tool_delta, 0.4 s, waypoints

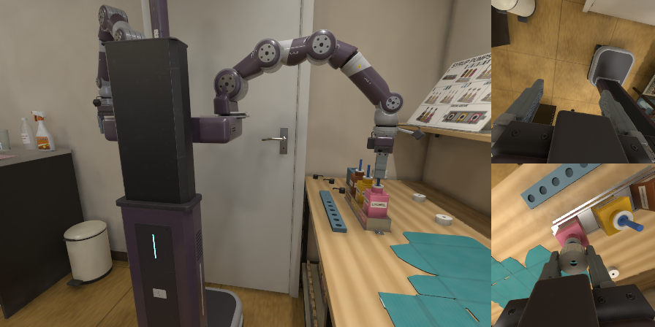R 444 206 727, 0 100 0, 48 0 87, 43. L -643 94 1104, 0 100 0, 98 0 -19, 94. Base. Camera 394, 0 23 97, 100 1 0

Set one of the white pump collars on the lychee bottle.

R501501514500500500486 L500500500 B500500500
